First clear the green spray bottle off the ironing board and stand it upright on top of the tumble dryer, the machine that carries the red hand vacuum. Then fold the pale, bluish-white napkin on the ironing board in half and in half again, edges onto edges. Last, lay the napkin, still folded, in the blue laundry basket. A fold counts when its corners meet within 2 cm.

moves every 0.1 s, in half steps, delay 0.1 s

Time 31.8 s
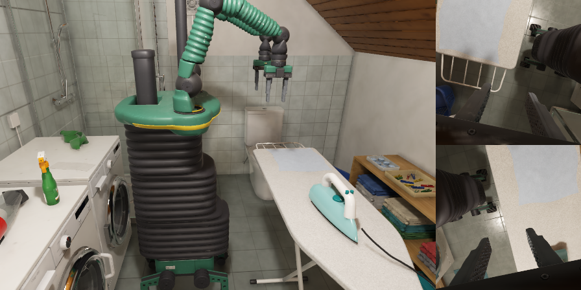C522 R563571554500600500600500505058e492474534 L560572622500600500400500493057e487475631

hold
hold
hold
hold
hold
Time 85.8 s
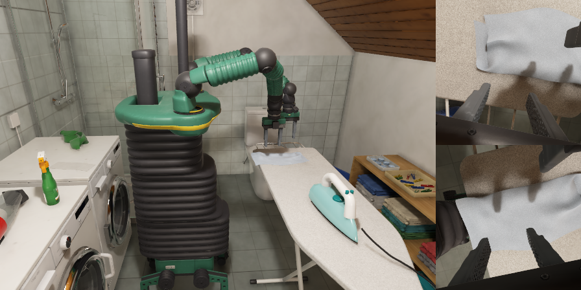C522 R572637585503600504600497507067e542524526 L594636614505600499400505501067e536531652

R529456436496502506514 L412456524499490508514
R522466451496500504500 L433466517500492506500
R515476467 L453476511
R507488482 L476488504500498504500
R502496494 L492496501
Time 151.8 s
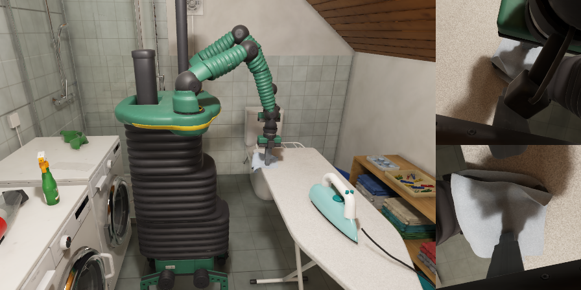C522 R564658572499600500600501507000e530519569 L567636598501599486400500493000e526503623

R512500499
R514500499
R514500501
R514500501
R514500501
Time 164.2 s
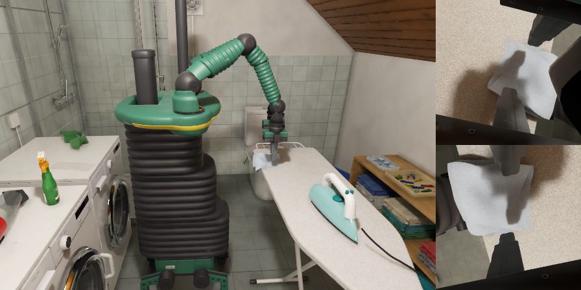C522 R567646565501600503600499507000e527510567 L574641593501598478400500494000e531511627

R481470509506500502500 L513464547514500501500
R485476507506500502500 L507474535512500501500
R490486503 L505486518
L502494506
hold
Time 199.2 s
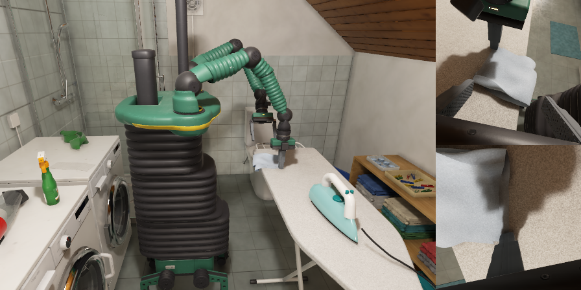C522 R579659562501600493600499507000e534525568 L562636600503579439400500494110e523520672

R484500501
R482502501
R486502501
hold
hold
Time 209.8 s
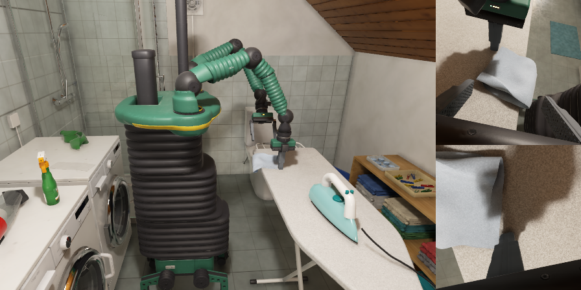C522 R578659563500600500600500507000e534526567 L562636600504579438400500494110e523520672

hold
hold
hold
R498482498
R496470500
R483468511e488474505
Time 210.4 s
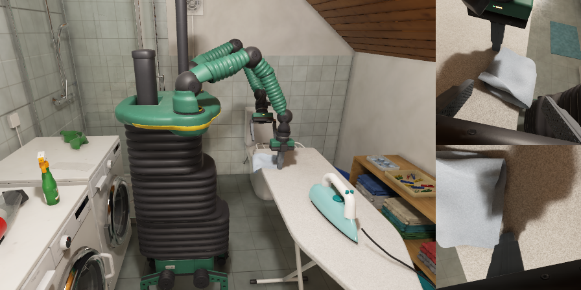C522 R577658563500600500600500507000e534524567 L562636600503579439400500494110e523520672

R466474522498500502500e486472505
R456480527e483472507
R454486529e483476507
R460490523e488482501
R471492518e494488498
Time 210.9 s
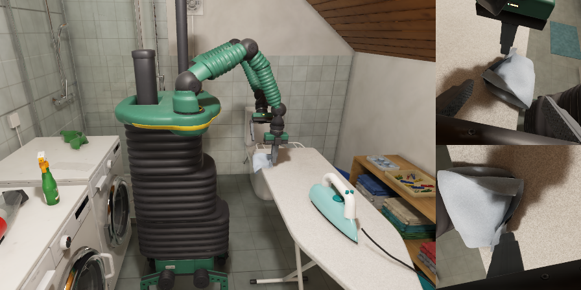C522 R569652569500600499600501507000e530516568 L562636600503579438400500494110e523520672

R483494509e498494498
hold
hold
hold
hold
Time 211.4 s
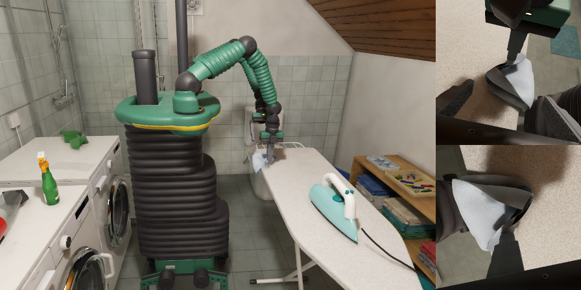C522 R565652571499600499600501507000e528514568 L562636600503579439400500494110e523520672

R500498496
R511498491e504508502
R521498486e506512502
R527498482e508514499
R529498482e508516499
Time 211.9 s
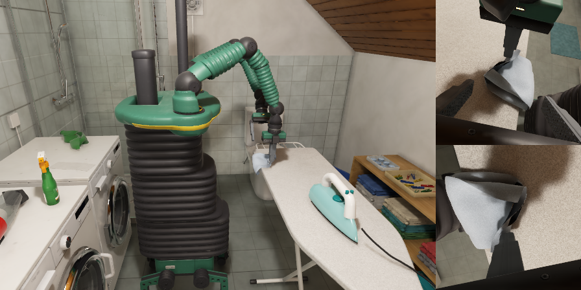C522 R568652570499600499600501507000e529515568 L562636600504579439400500494110e523520672

R528498480e510516497
R525498482e510516497
R527498482e510516497
R527498482e510518497
R529492484e508516499
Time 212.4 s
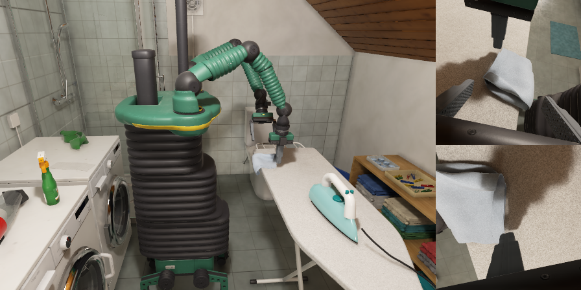C522 R576652565499600499600501507000e531519567 L562636600504579439400500494110e523520672

R529486488
R524478496
R518474499
R508482501
hold
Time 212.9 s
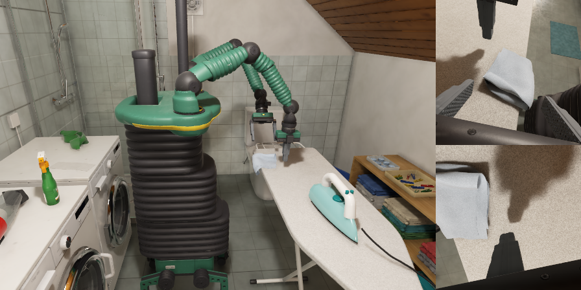C522 R583648564499600499600501507000e532520567 L562636600503579439400500494110e523520672

hold
hold
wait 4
R498494502502494498500 L500498500500494504497
R500490506506484498510 L502500502499488510490
R499484510508476499507e498492496 L502500504501480514500
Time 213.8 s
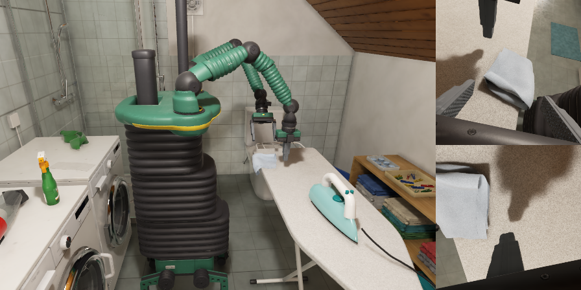C522 R583647564500600500599500510000e532520567 L563636600504579438400497491101e523520672

R501480514508470499508e496492500 L504500506501476518494
R501478516508466499500e498492496 L503502508501472520500
R501478516510464499504e498492494 L505502508501470520493
R499478516510464499500 L505502508500470522500
R499480516510464499504 L505502508500472522493
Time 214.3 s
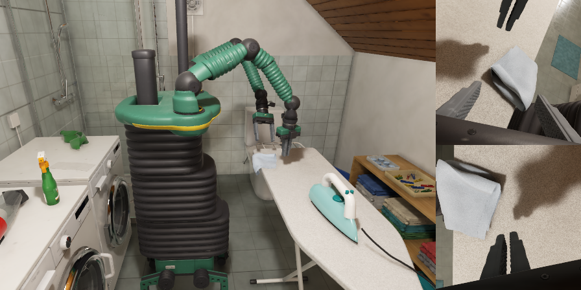C522 R584642569499600509591497542008e531516565 L564637603504580440409478464087e524519670

R499484516510464497500 L503502508500472522500
R499486516508464495504 L504502506501470520493
R497490516508464495500 L505502508501470520500
R495494518506464494505e502500496 L503502508498472522493
R495496518507464492500e500500500 L503502508500472522500
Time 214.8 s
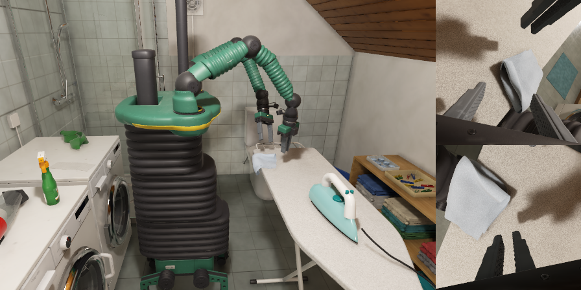C522 R584640573499599516573490567021e532514561 L566638605504580441426463444067e525518667

R495496518507464492504 L505502508500470522493
R495494516507464492500 L505502508500470522500
R497494516507464492504 L504502506501470520493
R497494516506464494500 L503502508501470520500
R495494518506466494503e504506498 L503502508500472522494
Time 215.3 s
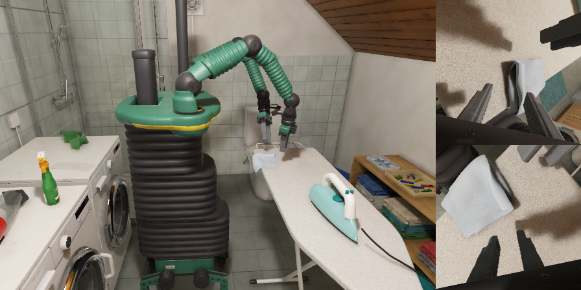C522 R583639579499598521545482587029e532513559 L568640608504581442454450427052e527517664

R495496516507468492500e502504500 L505500508501474520500
R495496514506470494500 L504500506501476518500
R497496508504478496500 L502500504499482512500
R496496506504484496500 L500500502499488508500
R496496502502492498500
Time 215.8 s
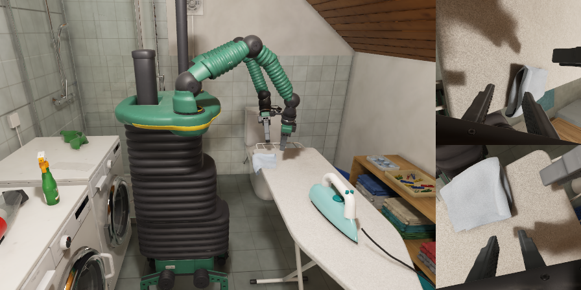C522 R583639583498597525520476595032e533513558 L569641610503582442479444420046e528517661

R498496500500498500503 L498496498500498502497
L498496498500500500497
hold
hold
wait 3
R496496498e496506498 L498496498e499502492
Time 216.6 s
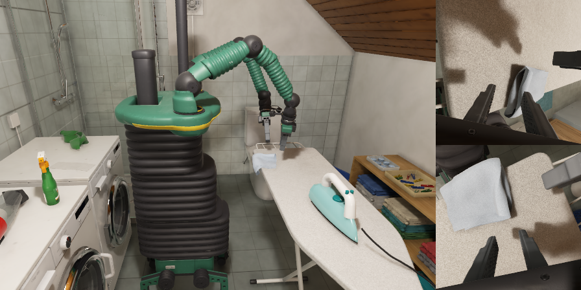C522 R583639583498597525518476595035e533513558 L569641610503582442481444419043e528517660

Re494508498 Le495502490
Re492510499 Le493504491
Re490512501 L498494498e491506491
Re488516499 Le489508491
Re488518499 Le487510491
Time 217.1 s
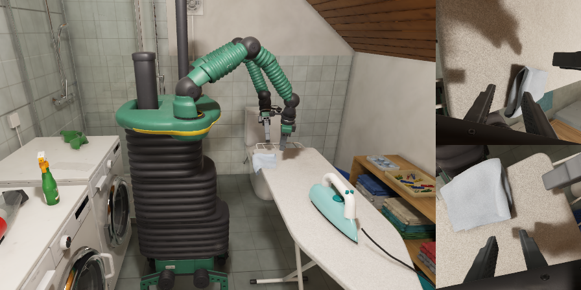C522 R582639583498597525518475595035e531515557 L569641610503582442481444419043e527518659

Re486518499 Le487512491
R498496498e486520499 Le485512489
Re486522499 Le485514489
Re486522499 Le485514489
Re486522499 Le485514489
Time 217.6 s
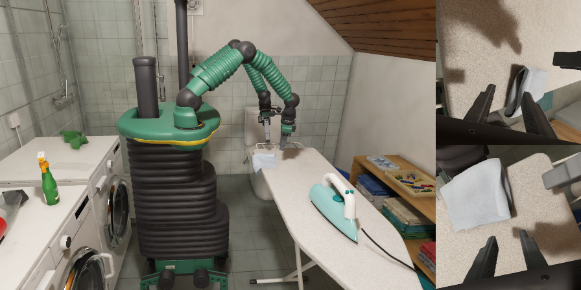C522 R583638583498597525518475595035e526519557 L569641610503582442481444419043e522520656

Re486524499 Le485516491
Re486524497 Le483518491
Re486526497 Le483518489
R498498498e490524497 Le487518491
Re492520497 L498498498e490516493
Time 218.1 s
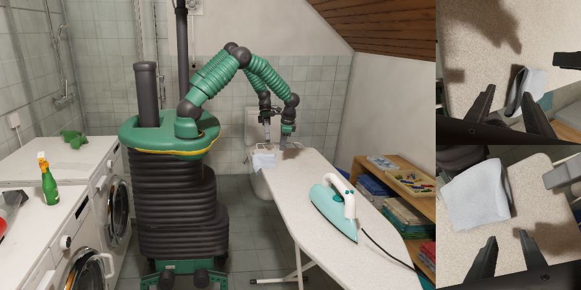C522 R583638583498597525518476595035e522525556 L569641610503582443481444419043e517524653

Re494516500 Le492512495
R498500500 L498500498
Re500510500 Le498508498
hold
hold
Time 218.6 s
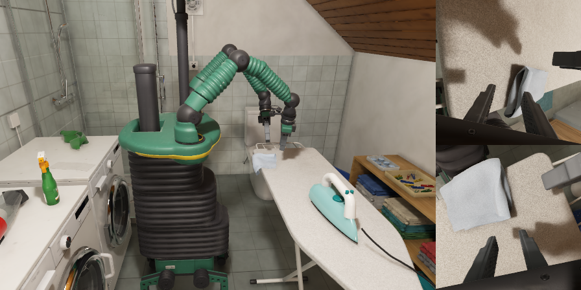C522 R582639583498597525518476595035e520528556 L569641610503582442481444419043e515526652

hold
R498498498
L498498500
hold
B500507500
B500520500
B499535500
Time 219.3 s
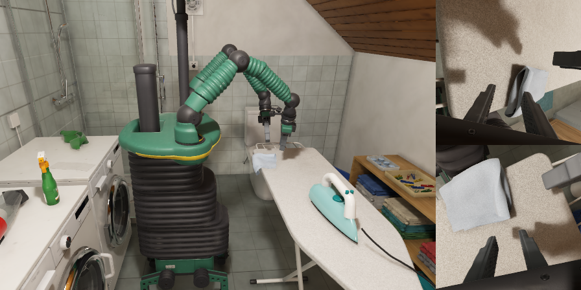C522 R583639584497597526518475595035e520528557 L569641611503582443481444419043e514526653

B499547500
B499554499
B499556499
B499553500
B499546500
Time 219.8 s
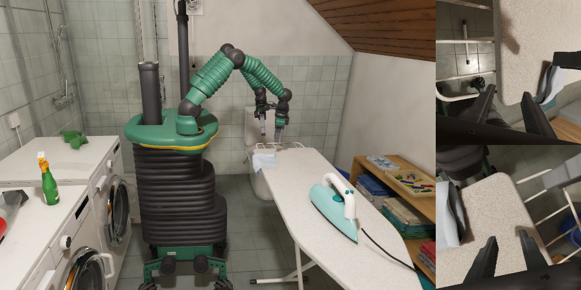C522 R580639617498597525518476595035e518528589 L567641644503581442481443420043e512527685

B499535500
B499521500
B500508500
hold
hold
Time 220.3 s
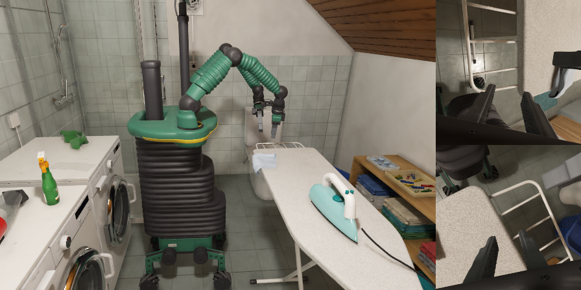C522 R579639626498597525518476595035e517528598 L566641654503581442481444420043e512526694

hold
hold
hold
hold
hold
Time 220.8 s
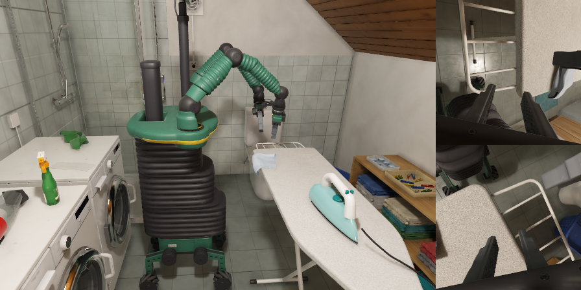C522 R580639626498597525518476595035e517528598 L566641653503582442481444420043e512526695

hold
hold
R498498500
R504498506502498496500
R511498517507494490500
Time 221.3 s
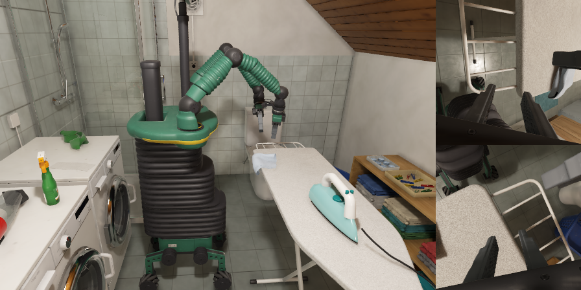C522 R580639626498597525518475595035e517528599 L566641653503582442481444420043e512526695

R516500527509492483500
R523498536512490477500
R531496542512488471500
R537494543511488465500e496496498
R539490541507488458500e492494499
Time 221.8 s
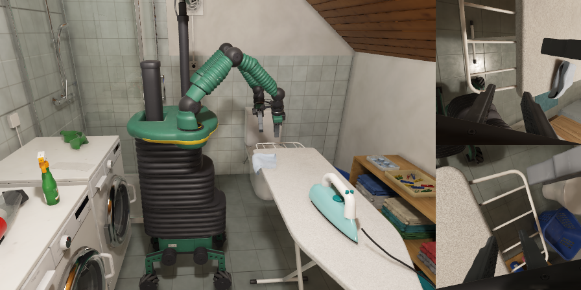C522 R587639635514593534503465594035e517527597 L566641653503582442481444420043e512526695

R539486535503490454500e492492495
R541484519495492454500e495490492
R536484501485494453500e495490492
R527484482475498454500
R517482461465502457500e491490491
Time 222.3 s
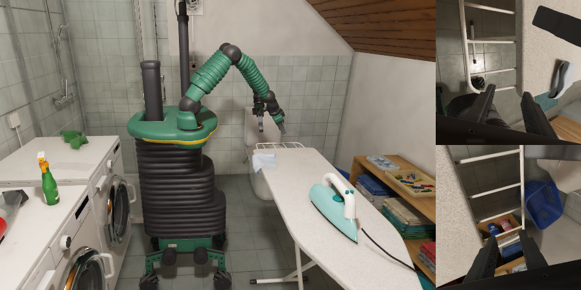C522 R598636640550581530481477595035e514524596 L566641653503582442481444420043e512526695

R510472441455504463500e489486489
R504456416446512472500e482484493
R497442408447520482500e476482496
R483436410452524496500e474482498
R470442414461530509500e478484498
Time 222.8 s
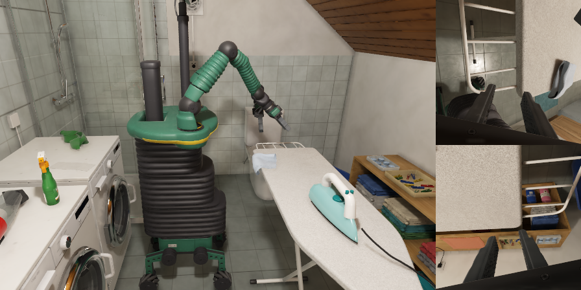C522 R599626622568573493489520597035e510520594 L566641653503582442481444420043e512527695

R458456413470536520500e486490499
R455474410480540527500e498498500
R452488412490546531500e508504499
R454498420499550534500e518512499
R455504436506550533500e522516500
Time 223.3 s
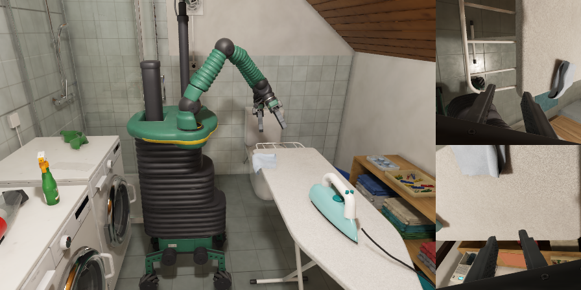C522 R587619597537582457518539590035e507518593 L566641653503582442481444420043e512527695

R457504455510544529500e524516500
R462502471514538527500e522514498
R467498485514532523500e520514498
R472496496515526519500e516512499
R478496502513518517500e514510499
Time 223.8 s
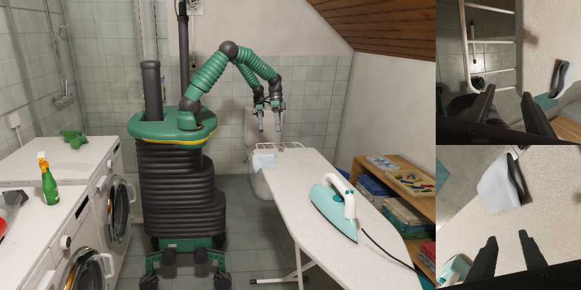C522 R578620591505591459537536586035e510520592 L566641653503582442481444420043e512527695

R484496503511512513500e512508499
R490496501508508507500
R494496502504504502500
hold
hold
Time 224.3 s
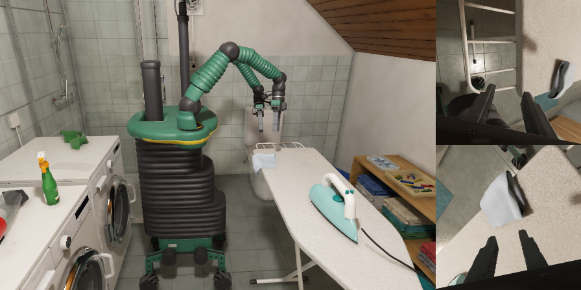C522 R575619592494594466541533585035e512521592 L566641653503582442481444420043e512526695

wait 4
R498496500
hold
hold
hold
R498510502494500502500
R498524504488498505497
R499540508481496507500
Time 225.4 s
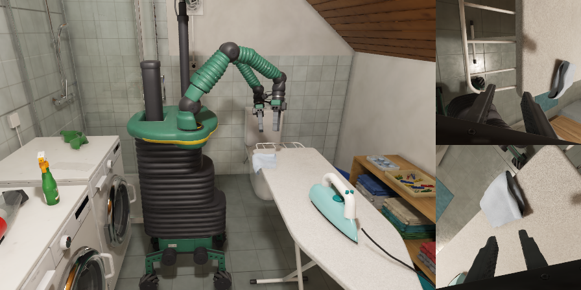C522 R575620593494593465541535584035e513522593 L566641653503582442481444419043e512526695

R501550510475496506500
R499558512471496508500
R497560514469494508500
R497558514471494508500
R497554510473494506500
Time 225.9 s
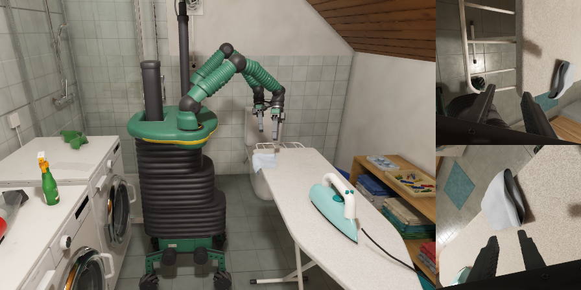C522 R575636596488580442534558574032e524542608 L566641653503582442481444419043e512526695

R498548496482496505500
R495542484490498503500
R494532475
R494522477
R495510486
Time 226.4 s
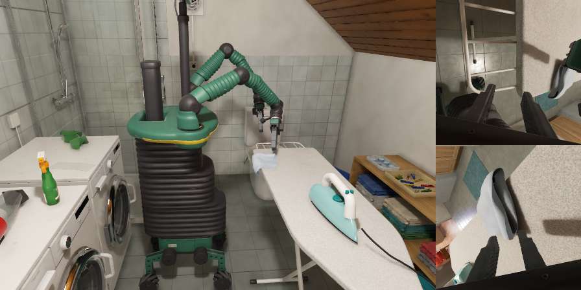C522 R575647595486572432530569566032e527552612 L566641653503582442481444420043e512526695

hold
hold
hold
R497506490
R495514482
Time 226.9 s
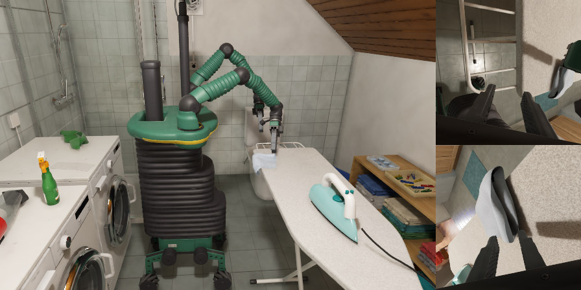C522 R575649593487572432530568567032e528551611 L566641653503582442481444420043e512526695

R496516478
R496514478
R496514480
R495512482
R497506488
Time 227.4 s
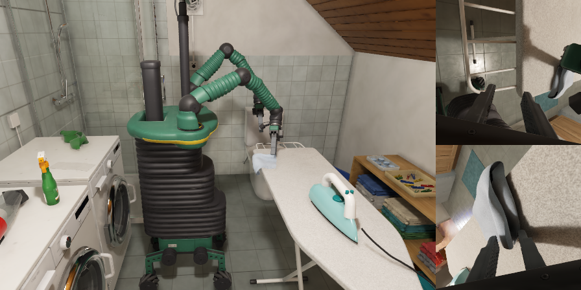C522 R574654588487572432530568567032e529552610 L566641653503582442481444420043e512526695

hold
hold
R498498496498500500490
R498498496498500500490
hold
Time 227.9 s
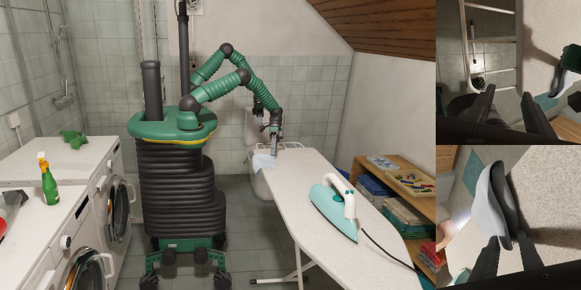C522 R574654587487572432530569566023e529552610 L566641653503582442481444420043e512526695

hold
R498498500500500500490
R498498500500500500490
R498498498500500500504
hold
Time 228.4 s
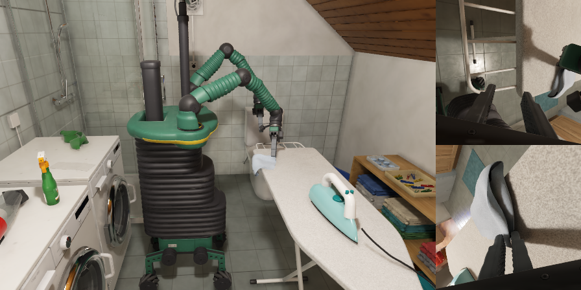C522 R574654587487572432530569566012e529553610 L566641653503582442481444420043e512526695

R498496498500500498496
hold
hold
R498498498502500500503
R498498498502500500495
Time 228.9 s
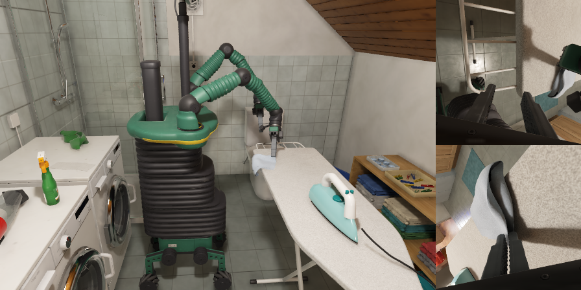C522 R574654587487572432530569566008e529553610 L566641653503582442481444420043e512526695

hold
hold
hold
hold
hold
R498478498 L500494496498504496500
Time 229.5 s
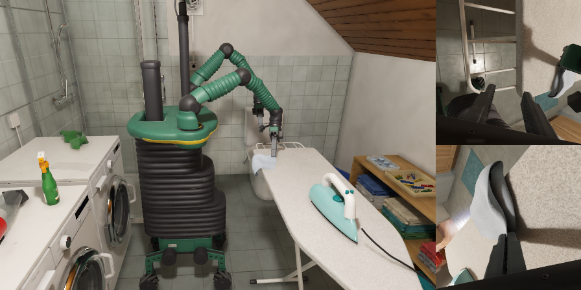C522 R574654587487572432530568567002e529552610 L566641653503582442481444420043e512526695

R498458498 L502490494497508492503
R496448498504504494500 L502488494497512490500
R494446498509508491500 L503486492495514488500
R492446497511512485500 L505484490495516486500
R494448498515514481500 L507482488493518483500
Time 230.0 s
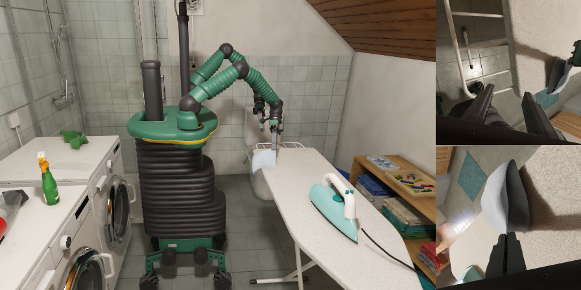C522 R573643587489576436536563569002e525543607 L567639652504579439468443424046e511527697

R494450498517516481500 L507482488493520481500
R494450500517516481500 L507482488493520481503
R494448500515516481500 L507482488493520481500
R494448498515516481500 L507482488493520481500
R496448498515518481500 L507484486493518481500
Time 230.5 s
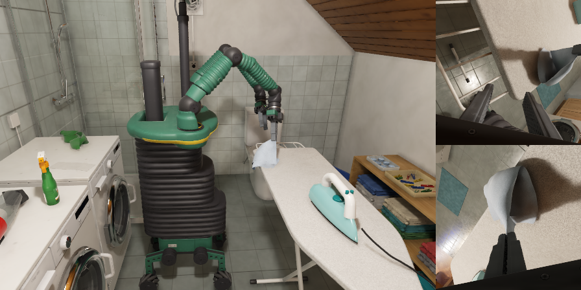C522 R572630587496586449556544570002e516527600 L570635649505575433445446436049e511528700

R498450496515520483500 L505486484493518481500
R500452494513520485500 L505486482493518481500
R502456494511520487500 L505490480493518481500
R504458494509520491500 L506492478496518480500
R506460494509522493500 L504494478496518480500
